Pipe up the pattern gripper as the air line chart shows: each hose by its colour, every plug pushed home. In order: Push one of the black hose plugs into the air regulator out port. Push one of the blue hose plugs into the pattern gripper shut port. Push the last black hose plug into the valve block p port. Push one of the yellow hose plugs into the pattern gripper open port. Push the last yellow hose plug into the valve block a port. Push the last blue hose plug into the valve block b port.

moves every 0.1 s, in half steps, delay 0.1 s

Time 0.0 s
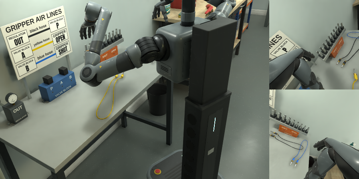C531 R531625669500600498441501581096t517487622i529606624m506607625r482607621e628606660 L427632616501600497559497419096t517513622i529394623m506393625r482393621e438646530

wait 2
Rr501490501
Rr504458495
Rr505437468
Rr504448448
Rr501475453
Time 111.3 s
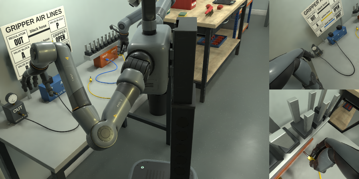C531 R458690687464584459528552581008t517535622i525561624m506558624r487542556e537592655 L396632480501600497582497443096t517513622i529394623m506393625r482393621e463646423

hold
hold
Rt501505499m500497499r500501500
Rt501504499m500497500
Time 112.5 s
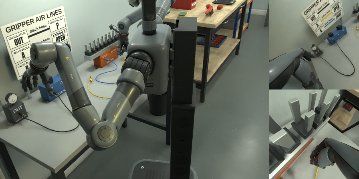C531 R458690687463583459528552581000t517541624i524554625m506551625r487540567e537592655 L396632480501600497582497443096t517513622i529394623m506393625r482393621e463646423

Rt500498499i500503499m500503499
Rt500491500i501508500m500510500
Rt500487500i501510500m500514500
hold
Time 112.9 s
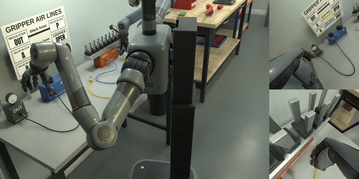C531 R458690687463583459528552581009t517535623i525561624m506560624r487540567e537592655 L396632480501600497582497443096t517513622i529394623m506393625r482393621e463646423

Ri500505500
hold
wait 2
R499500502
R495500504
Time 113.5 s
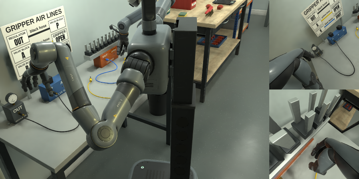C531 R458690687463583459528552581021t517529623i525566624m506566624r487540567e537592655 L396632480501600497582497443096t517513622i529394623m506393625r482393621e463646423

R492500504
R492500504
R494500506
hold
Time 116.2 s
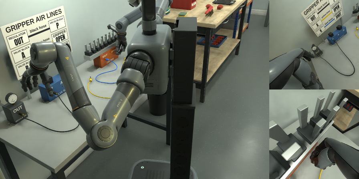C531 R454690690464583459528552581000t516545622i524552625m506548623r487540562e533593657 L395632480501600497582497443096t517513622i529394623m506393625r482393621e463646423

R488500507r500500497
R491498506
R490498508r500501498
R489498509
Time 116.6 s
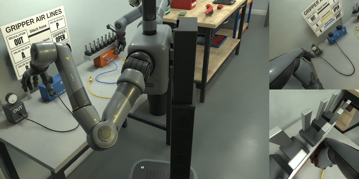C531 R452690691463584459528552581000t516545622i524551625m506548623r487540558e531593658 L396632480501600497582497443096t517513622i529394623m506393625r482393621e463646423

Rm500488493r500501499
Rr500501499
R490498508t505527486r500501499
Rt505526486i499484492m500489493r500501499
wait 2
Rt505528485i499484492
Ri499483492m500488493
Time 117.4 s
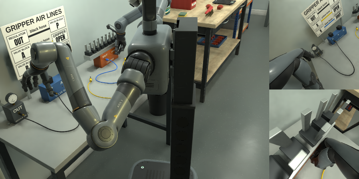C531 R452690691463584460529552581000t516544622i524551624m506548623r486542556e531593658 L396632480501600497582498443096t517513622i529394623m506393625r482393621e463646423

R489498509
R485498512t505527486
R482498512t505526487i499484493m500489493
R481498514t505525487i499485493
Rt505524488m500490494r500500501
Ri499486493
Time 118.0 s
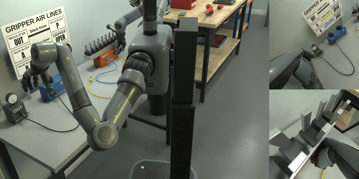C531 R452690692463584460530552580000t516544622i524551625m506548623r486542556e531593658 L396631480501600498582498443096t517513622i529394623m506393625r482393621e463646423

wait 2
Rt505525487
Rt505526487i499485493
R481498514
R478498514
R474498517t505525487
R472498517i499486493
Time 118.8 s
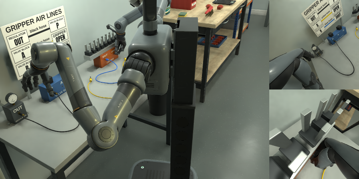C531 R452690692462584460530551580000t516544622i524550625m506548623r486542557e530593658 L396631480501600498582498443096t517513622i529394623m506393625r482393621e463646423

Rt505525488
Rt505525487i499486493
R471498519
Rt505526487 L491502506
Rt505527486i499485493m500489493
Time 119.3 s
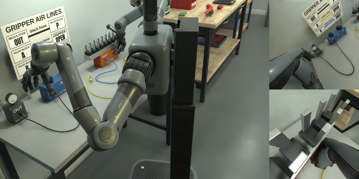C531 R452690692462584461531551580000t516544622i524550624m506548623r486542557e530593658 L397631480501600498582498443096t517513622i529394623m506393625r482393621e463646423

Rt505526487
Ri499486493
R472496517m500490494
Rt505525487
R473496515t505526487
R481496511
R491496506t505527486i499485493m500489493
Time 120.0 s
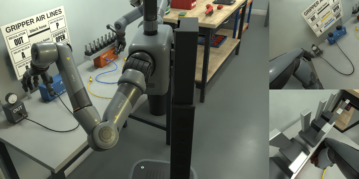C531 R452690692462584461531551580000t516544622i524550624m506548623r486542557e530593658 L397631479501600498582498443096t517513622i529394623m506393625r482393621e463646423

R497498501
R501498498 L495502504
R501496498
hold
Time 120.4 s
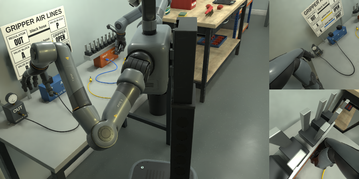C531 R452690691462583460529552581000t516544622i524551625m506548623r486542557e532593657 L396632480501600497582497443096t517513622i529394623m506393625r482393621e463646423

R500498500 L499500502
L498500503
hold
hold
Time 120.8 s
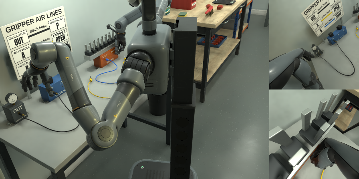C531 R452689691463583459528552581000t516544622i524551625m506548623r486542557e532593657 L396632480501600497582497443096t517513622i529394623m506393625r482393621e463646423

hold
hold
hold
L501500498
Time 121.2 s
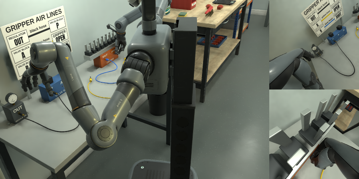C531 R453689691463583459528552581000t516544622i524551625m506548623r486542557e532593657 L395632481501600497582497443096t517513622i529394623m506393625r482393621e463646423

R498500499
hold
hold
hold
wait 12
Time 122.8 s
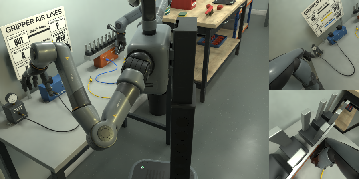C531 R453689691463583459528552581000t516544622i524551625m506548623r486542557e532593657 L396632481501600497582497443096t517513622i529394623m506393625r482393621e463646423

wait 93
R506502487504498498500t505525488i499485493m500490494
R515504474508496496500t503515494i499492496m500496497r500499503
R517504468517494490500t501500499i500501499m500505500r500498507
R515502467526490486500t501493501i501505500m500509501r500498507 L501500498
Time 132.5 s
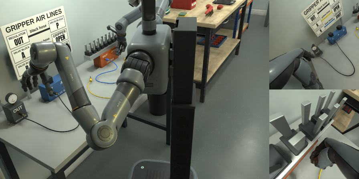C531 R455690688466586462528548583000t516544622i524552625m506549623r487542559e534592656 L395632481502600497582497443096t517513622i529394623m506393625r482393621e463646423

R512506467530488484500r500499506
R507510471533488484500
R498518477533488484500m500501501r500500502
R491526482532488485500
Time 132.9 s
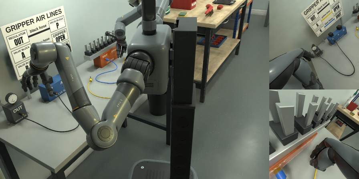C531 R458692682479596481524524594003t517538623i524556625m506557624r487540566e534591656 L396632480501600497582497443096t517513622i529394623m506393625r482393621e463646423

R489528488531488487500
R490528493527490489500
R495528497516494494500
R501524498
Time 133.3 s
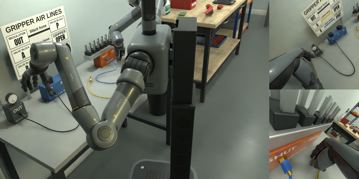C531 R456699681488599500517502599003t517537623i524557625m506556625r487540567e525593660 L395632480501600497582497443096t517513622i529394623m506393625r482393621e463646423

R514514493
R524504485
R532502481
R536502483
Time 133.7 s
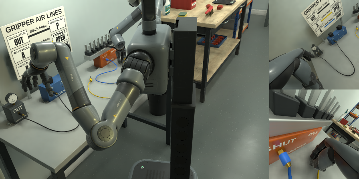C531 R459701679489599501517501599002t517537623i524557625m506556624r487540567e524594660 L396632480501600497582497443096t517513622i529394623m506393625r482393621e463646423

R536502483m500502501
R535502480e528496490
R535502480
R535502480
